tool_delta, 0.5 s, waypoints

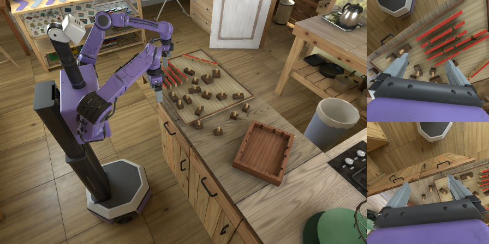R -132 730 828, 0 100 0, -34 0 94, 94. L -107 839 1271, 0 100 0, 19 0 98, 94. Base. Camera 1067, 0 75 66, 100 0 0

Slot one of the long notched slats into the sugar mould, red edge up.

R500500500 L497591558500500573500
